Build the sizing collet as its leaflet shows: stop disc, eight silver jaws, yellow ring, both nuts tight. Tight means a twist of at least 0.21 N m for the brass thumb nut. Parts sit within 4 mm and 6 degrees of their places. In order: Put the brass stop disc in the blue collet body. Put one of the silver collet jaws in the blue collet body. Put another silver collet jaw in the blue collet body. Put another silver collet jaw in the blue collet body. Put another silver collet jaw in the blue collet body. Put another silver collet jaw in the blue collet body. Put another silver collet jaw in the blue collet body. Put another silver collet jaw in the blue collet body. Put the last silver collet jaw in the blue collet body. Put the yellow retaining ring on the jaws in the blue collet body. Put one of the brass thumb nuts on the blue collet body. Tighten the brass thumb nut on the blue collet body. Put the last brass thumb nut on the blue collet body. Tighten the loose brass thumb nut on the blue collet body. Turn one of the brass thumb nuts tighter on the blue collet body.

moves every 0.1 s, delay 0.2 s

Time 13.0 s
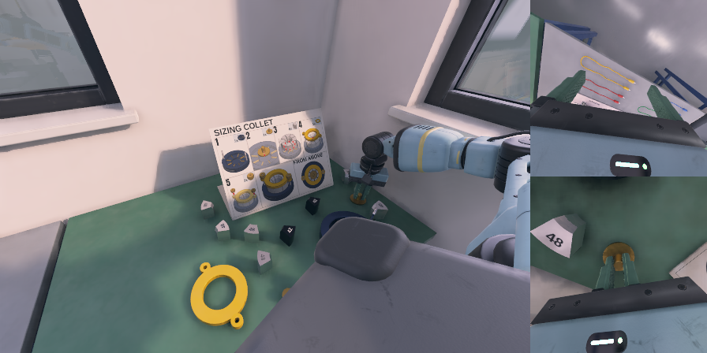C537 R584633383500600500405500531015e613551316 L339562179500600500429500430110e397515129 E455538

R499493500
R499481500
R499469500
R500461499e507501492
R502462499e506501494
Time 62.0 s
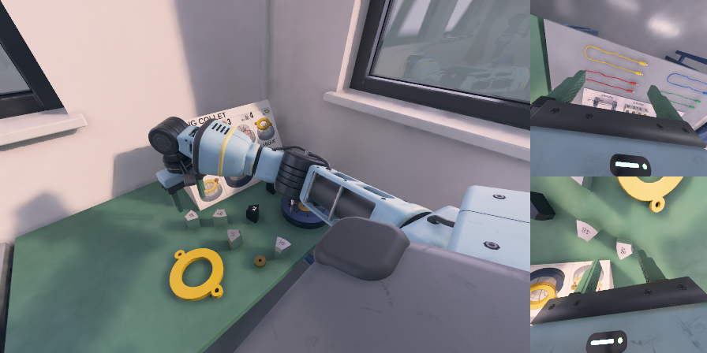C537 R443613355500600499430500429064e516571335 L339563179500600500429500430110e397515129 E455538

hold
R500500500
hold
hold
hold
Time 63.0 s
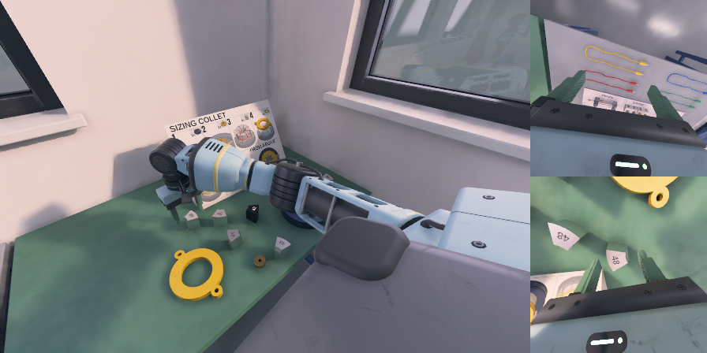C537 R440627355500600499429499430064e514577331 L339563179500600500429500430110e397515129 E455538

R500504500
hold
R500500500
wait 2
R500500500500500500460
R500500500500500500460
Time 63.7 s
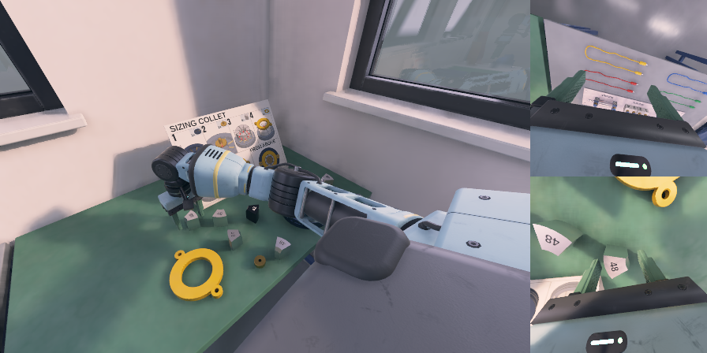C537 R440630355500600500429500430064e514578331 L339563179500600500429500430110e397515129 E455538

R500500500500500500460
R500500500500500500460
hold
hold
R500493500
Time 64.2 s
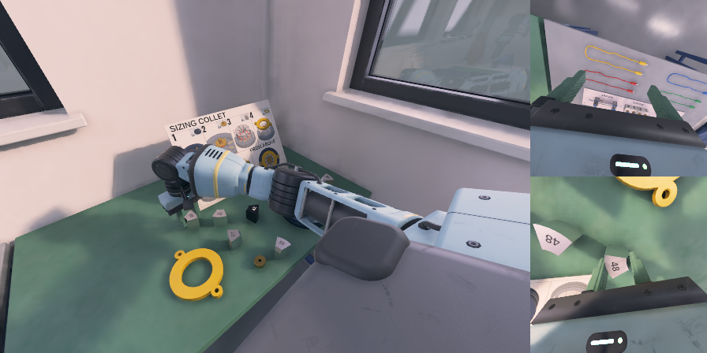C537 R440630355500600500429500430037e514578331 L339563179500600500429500430110e397515129 E455538

R500481500
R500467500
R500459499
R500461499
R500469498e499484504
R500481498
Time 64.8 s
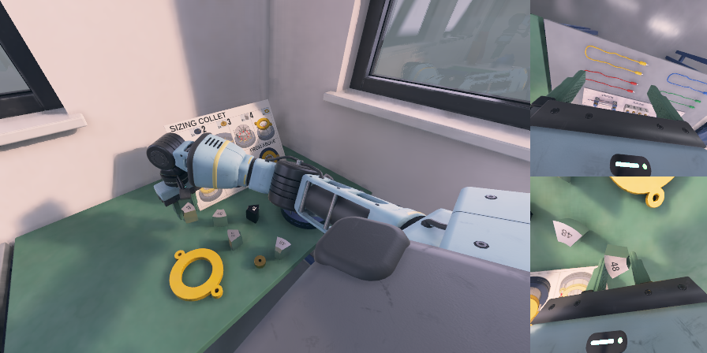C537 R440619354500600500429499430037e514573332 L339563179500600500429500430110e397515129 E455538

hold
hold
hold
hold
R507489502
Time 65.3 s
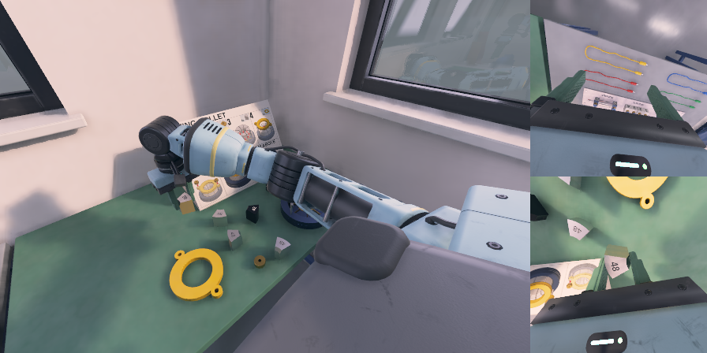C537 R440610354500600500429499430037e513569334 L339563179500600500429500430110e397515129 E455538

R516479504500501499500
R530478509501504500500e527491515
R541485511500507500500e543488519
R550491513500508500500e551488519
R554495513500507500500e553494514
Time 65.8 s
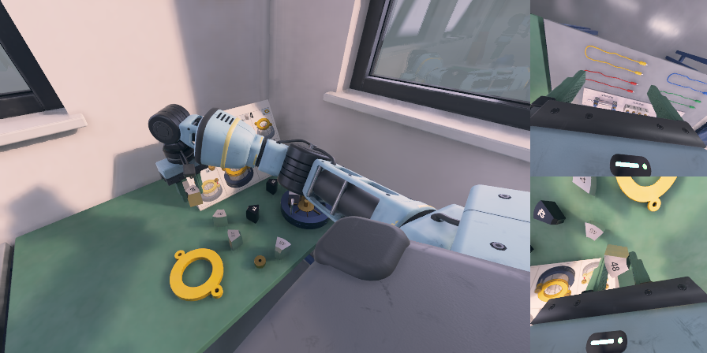C537 R452603357500600500425500434037e525566339 L339563179500600500429500430110e397515129 E455538

R553499512499507499500e551501508
R552500511499507499500e549500505
R552500511500507500500e550499502
R552499511500507500500e549497499
R551497511500507500500e546494497
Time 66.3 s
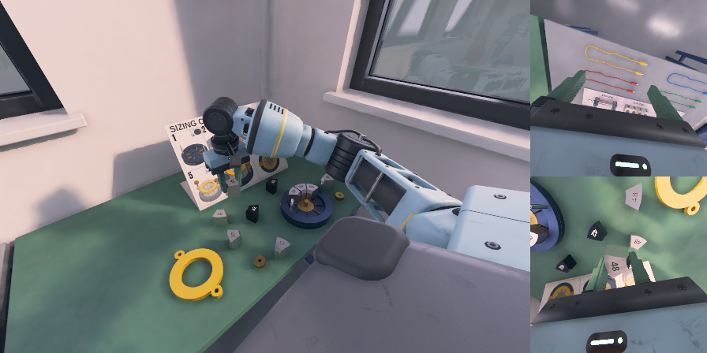C537 R480602363500600500417500444037e553565343 L339563179500600500429500430110e397515129 E455538

R551498510499506499500
R551499510499506499500
R551498510500507500500
R552497510500507500500
R553496512500507500500
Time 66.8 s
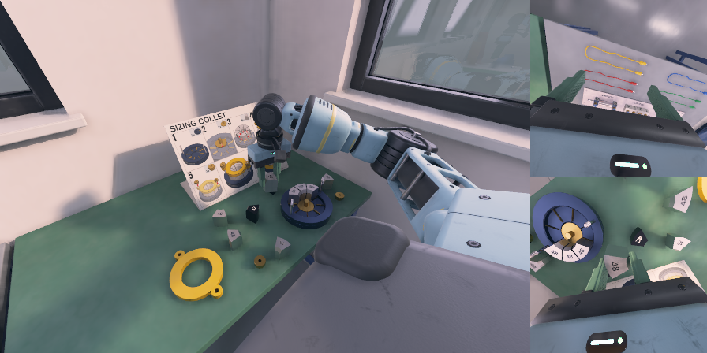C537 R505602368500600500412500453037e572562341 L339563179500600500429500430110e397515129 E455538

R553497513500507500500
R552500514500507500500
R550506512500506499500
R545512509500506499500
R531518506
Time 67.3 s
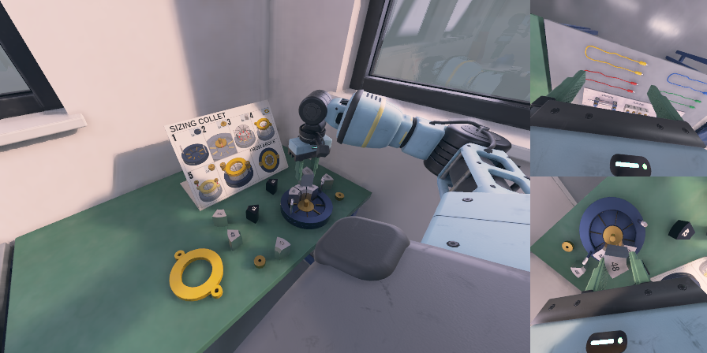C537 R533602374500600500406500465037e594555332 L339563179500600500429500430110e397515129 E455538

R516518503
R505511501
R501503500
hold
hold
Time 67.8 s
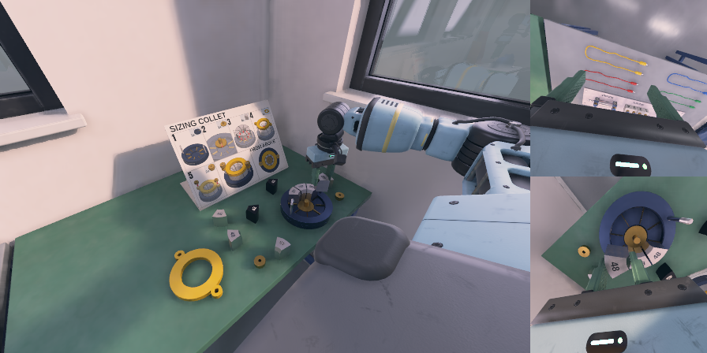C537 R544610377500600500405500469037e602551326 L339563179500600500429500430110e397515129 E455538

hold
R500501500
R501504499
R502506499
R502508499
R500515499
R499522499
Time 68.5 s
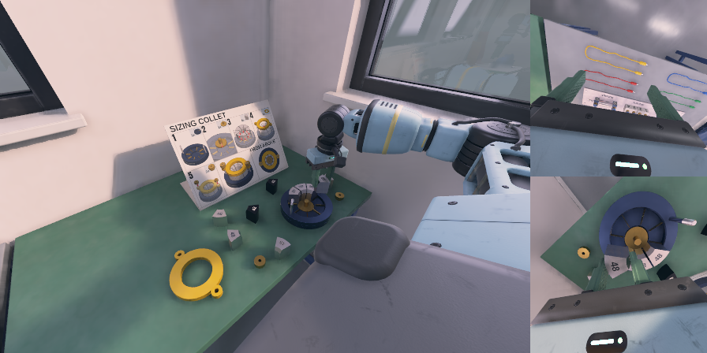C537 R545612376500600500405500469037e603551326 L339563179500600500429500430110e397515129 E455538

R499522499
R500518499
R500514500
R500511500
R500506500
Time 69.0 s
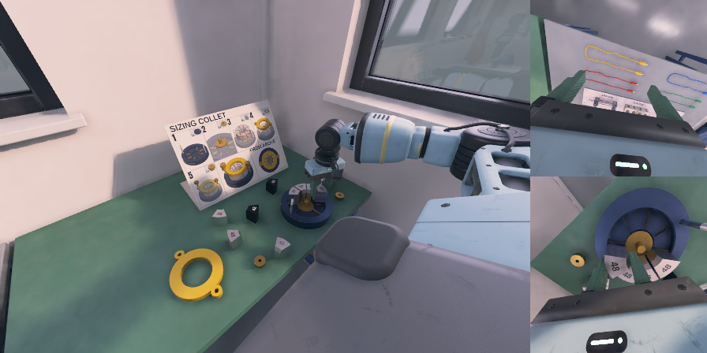C537 R545622376500600500405500469037e602553326 L339563179500600500429500430110e397515129 E455538

hold
hold
R500500499500500500515
R500500499500500500511
hold
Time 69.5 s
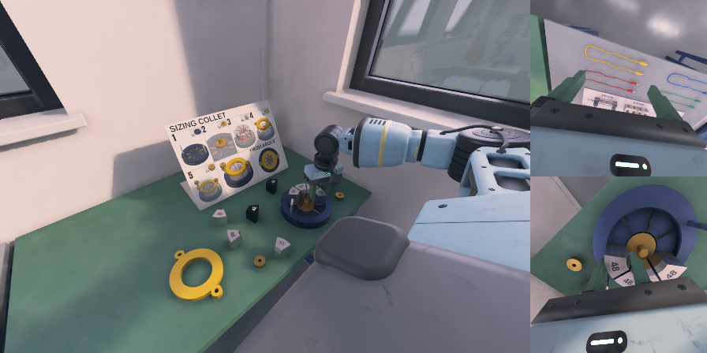C537 R545626376500600500405500469038e601554327 L339563179500600500429500430110e397515129 E455538

R500500500
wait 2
R501486501
R500472501500500500516
R494463498
R485463492
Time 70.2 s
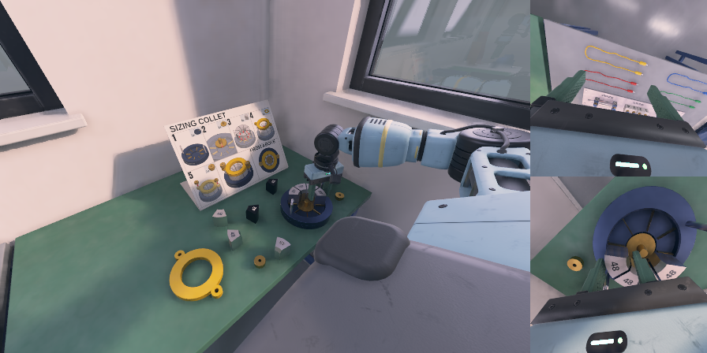C537 R545622376500600500405500469048e602552326 L339563179500600500429500430110e397515129 E455538

R472473485
R461485479
R455495477500499500500
R454499476e474515515
R454500475e471515515
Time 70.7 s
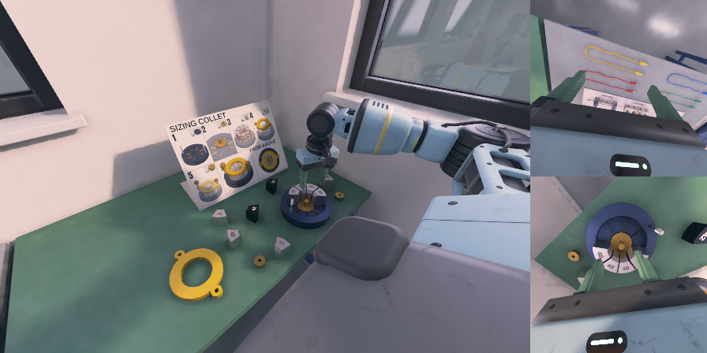C537 R531608369500600500405500469064e596556331 L339563179500600500429500430110e397515129 E455538

R454499473e470514514
R456500473500499500500
R456501473
R456501473
R456500474499499501500
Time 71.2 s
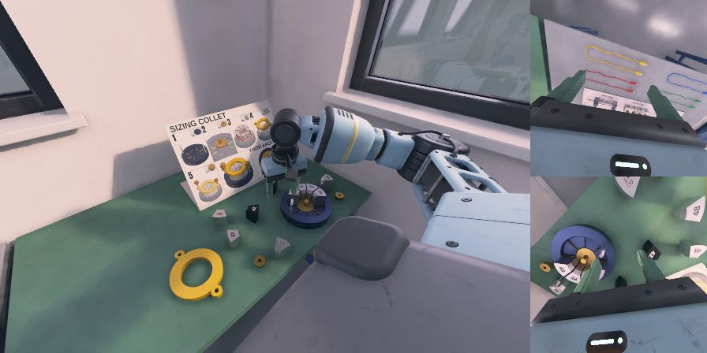C537 R509608357501600500405501468064e583562337 L339563179500600500429500430110e397515129 E455538

R456501475
R457504476500499500500
R463514479
R470524484e473512499
R483527491
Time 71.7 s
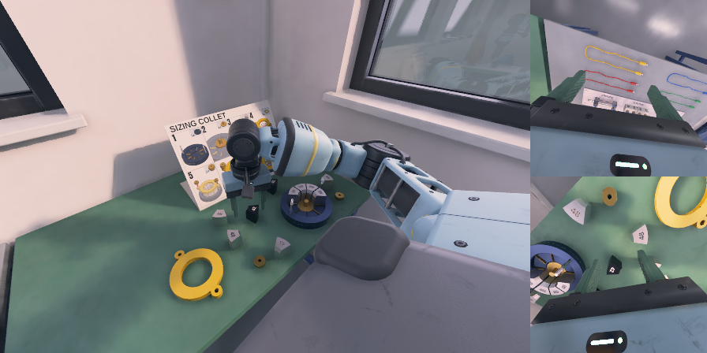C537 R483609342500600500406500466064e556572341 L339563179500600500429500430110e397515129 E455538

R494523497
R500514500
hold
R500500500
hold
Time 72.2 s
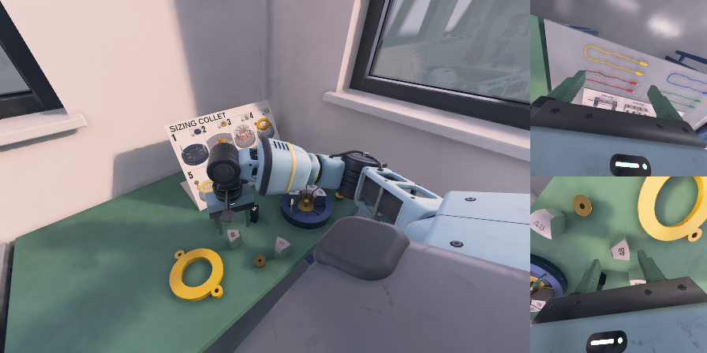C537 R477620339501600500406500466064e553575340 L339563179500600500429500430110e397515129 E455538

hold
R500500500
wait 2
R500510498
R500520496500499500500
R500524497
R501521499
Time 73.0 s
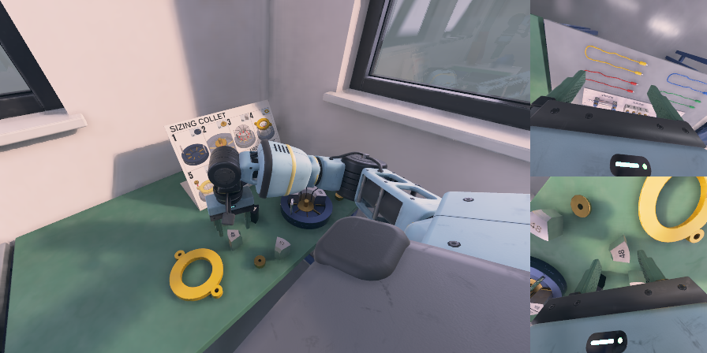C537 R477624338500600500406500466064e553577340 L339563179500600500429500430110e397515129 E455538

R502513499
R501504500
hold
hold
R500500500500500500460
R500500500500500500460
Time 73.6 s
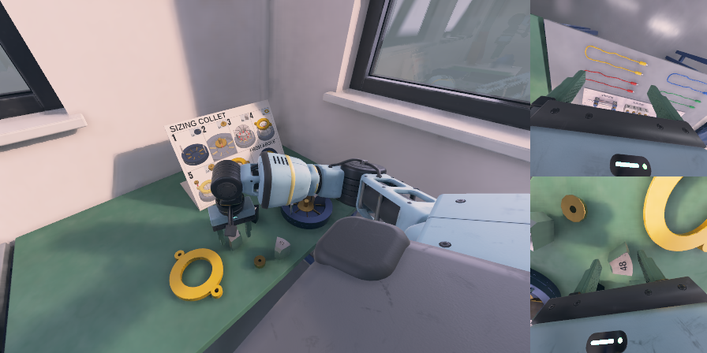C537 R477630338500600500406500465064e554579339 L339563179500600500429500430110e397515129 E455538

R500500500500500500460
R500500500500500500460
R500500500500500500490
R500500500500500500490
R500493500500500500490
R500481500
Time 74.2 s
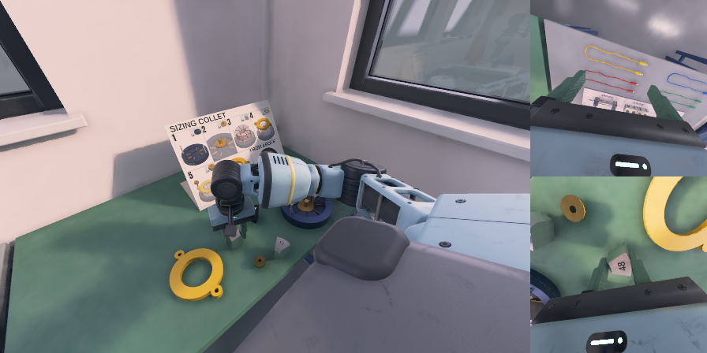C537 R477630338500600500406500465037e554579339 L339563179500600500429500430110e397515129 E455538

R500468501
R500459501
R500461501
R500470500e497486504
R500482499e499490503
